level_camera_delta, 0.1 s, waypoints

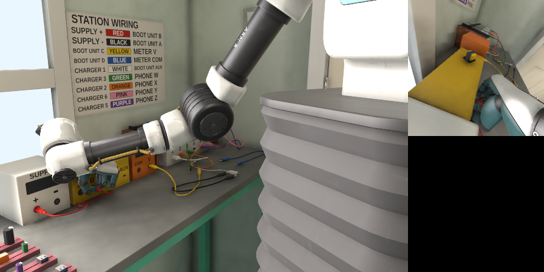R -277 341 827, -15 96 23, 61 -10 79, 0, tips 17 36 105, 18 56 109, 7 45 63, -10 43 56, -22 42 51. Base. Camera 361, 0 23 97, 100 0 0

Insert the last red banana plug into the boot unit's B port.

R497500503500499500500t503515491i503486491m500500500r500500500l501500501 B500500500
